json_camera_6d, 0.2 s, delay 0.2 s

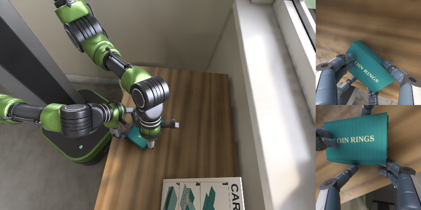R -110 84 652, 32 45 83, -52 82 -24, 45, tips 0 -32 145, 12 29 147, -12 30 146. L -20 94 623, 2 25 97, -6 97 -25, 65, tips 0 42 145, 12 -40 147, -12 -40 147. Base. Camera 1380, 0 -48 -88
{"right": {"position": [-0.110, 0.084, 0.652], "rotation": [0.790, 0.358, -0.497, -0.522, 0.818, -0.241], "gripper": 0.045, "thumb": [0.000, -0.032, 0.145], "index": [0.012, 0.029, 0.147], "middle": [-0.012, 0.030, 0.146]}, "left": {"position": [-0.020, 0.094, 0.623], "rotation": [0.998, 0.051, -0.031, -0.057, 0.967, -0.246], "gripper": 0.065, "thumb": [0.000, 0.042, 0.145], "index": [0.012, -0.040, 0.147], "middle": [-0.012, -0.040, 0.147]}, "base": [0.000, 0.000, 0.000]}

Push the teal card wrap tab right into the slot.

{"right": {"position": [-0.105, 0.087, 0.651], "rotation": [0.761, 0.390, -0.519, -0.566, 0.790, -0.236], "gripper": 0.047, "thumb": [0.000, -0.031, 0.145], "index": [0.012, 0.035, 0.148], "middle": [-0.012, 0.031, 0.146]}, "left": {"position": [-0.020, 0.092, 0.622], "rotation": [0.997, 0.068, -0.032, -0.074, 0.964, -0.256], "gripper": 0.050, "thumb": [0.000, 0.039, 0.145], "index": [0.012, -0.039, 0.147], "middle": [-0.012, -0.037, 0.147]}, "base": [0.000, 0.000, 0.000]}
